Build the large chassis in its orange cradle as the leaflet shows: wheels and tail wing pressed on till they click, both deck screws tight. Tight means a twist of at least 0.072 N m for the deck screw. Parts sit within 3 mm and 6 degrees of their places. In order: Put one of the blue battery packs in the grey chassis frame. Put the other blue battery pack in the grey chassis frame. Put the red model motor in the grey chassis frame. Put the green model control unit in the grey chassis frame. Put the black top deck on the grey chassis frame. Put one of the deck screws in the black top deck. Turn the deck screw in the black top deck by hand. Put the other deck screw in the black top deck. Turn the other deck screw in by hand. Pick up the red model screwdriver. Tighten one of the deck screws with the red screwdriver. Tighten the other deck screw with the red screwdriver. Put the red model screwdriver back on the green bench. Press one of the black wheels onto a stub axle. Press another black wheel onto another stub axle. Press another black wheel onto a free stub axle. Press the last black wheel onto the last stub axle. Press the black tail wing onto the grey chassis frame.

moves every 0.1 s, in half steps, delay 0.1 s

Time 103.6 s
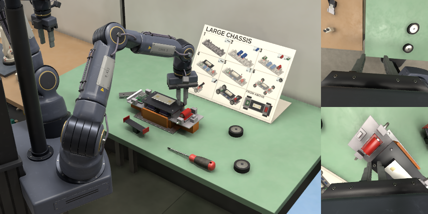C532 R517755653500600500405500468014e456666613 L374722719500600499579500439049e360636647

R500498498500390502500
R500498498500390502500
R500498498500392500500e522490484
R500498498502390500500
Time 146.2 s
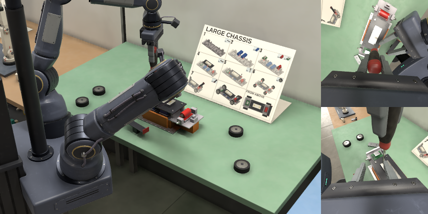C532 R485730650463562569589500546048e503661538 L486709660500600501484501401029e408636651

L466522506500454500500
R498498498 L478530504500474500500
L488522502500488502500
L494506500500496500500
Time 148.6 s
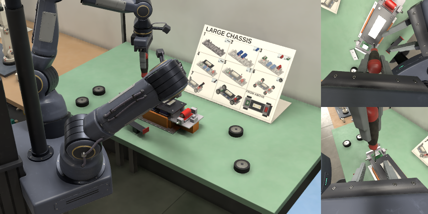C532 R485730650463562569589500547048e503661538 L480717662500600501475500403029e405636653

L498506500500574500500
L498506500500574500500
L498506500500572500500
L498506498500546500500
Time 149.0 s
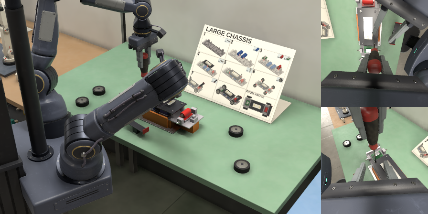C532 R485730650463562569589500547048e503661538 L480717662500600500425500434029e404637656

hold
hold
L498502498500494498500
L498498498500486498500
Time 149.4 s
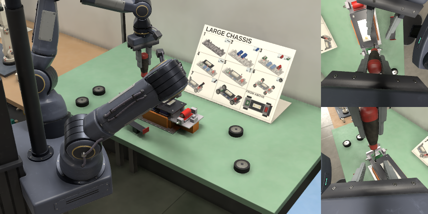C532 R485730650463562569589500547048e503661538 L480717662500600501418500443029e404637657

L498488498
L498478498498496500500
L498480498
hold
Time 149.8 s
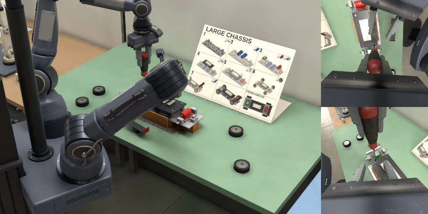C532 R485730650463562569589500547048e503661538 L480714662501600500422500438029e403637656

L498498500
hold
L498498498500498500500
L504492494494488508500
L514486486486476516500
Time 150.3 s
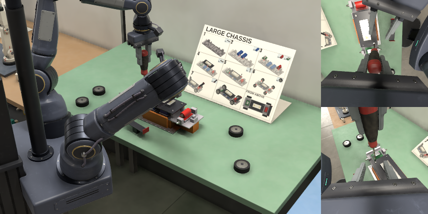C532 R485730650463562569589500547048e503661538 L480713662500600499423499437029e405637656

L524490480478464522500
R500498498 L528496474472456524500
L532500470464450524500
R500496498500502500506 L536500468460446522500
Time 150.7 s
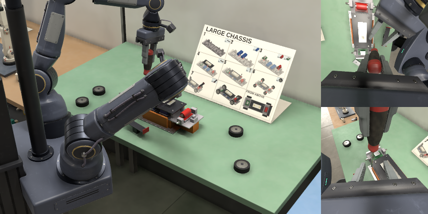C532 R486730650463562569589500546048e503661538 L486712657486597479445475420029e419642658

R512482488496514498500 L540498468458446518500e552532518
R528464474490528496500 L542498470456448514500e538528520
R538448462484538494500 L538502472460452508500
R544440456482544494500 L534508478464458504500
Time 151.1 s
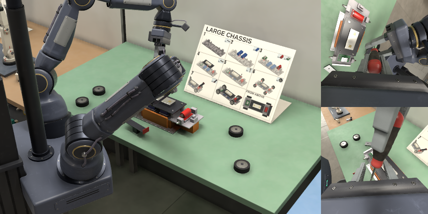C532 R489727647472565571593501537048e496655535 L494712651488585448479447418029e426647661

R546440456482544496500 L526522482472468502500
R542450464484540498500 L518532488482478500500
R524492496490524498500 L508522494492490500500
R506530526
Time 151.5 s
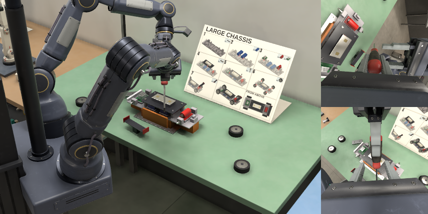C532 R500714639498575566600500503054e476641532 L500717647501571430501430429029e428650666

R498544538 L500500502
R496534532500500500460
R496518516500500500460
R496504504500500500460
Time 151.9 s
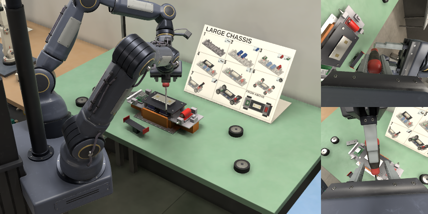C532 R500722645498576565600500502054e481643538 L501718647501571430501430429029e428650666

R498498500
R498498500500500500460 L498498498
R498500500500500500469
hold
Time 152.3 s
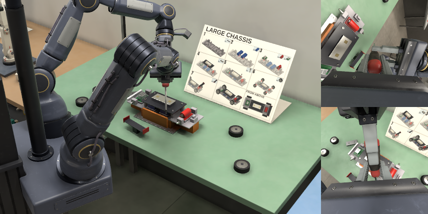C532 R500723646498576565600500502031e482643539 L500718647502571430501430429029e428650666

hold
hold
hold
hold
L498498498500500500521
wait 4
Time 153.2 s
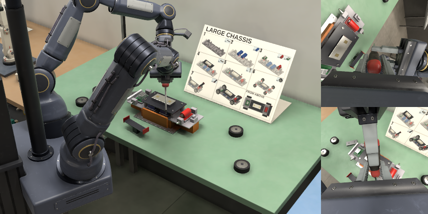C532 R500723646498576565600501502030e482644539 L500717647501571430501430429043e428650665

hold
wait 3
L496478518
L494458540
L486448558502498498500
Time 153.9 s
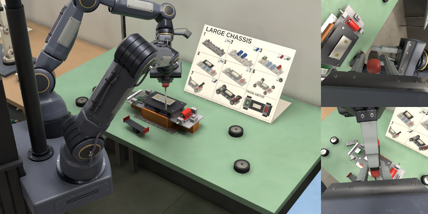C532 R500723646498576565600501502030e482644539 L500716649501571430501430429050e428650666

R500500496500502498500 L470452564508500500500
R510512482494516500500 L436476562518500500500
R518524468488534502500 L406508552526500500500
R524534454484550502500 L388520548530500502500
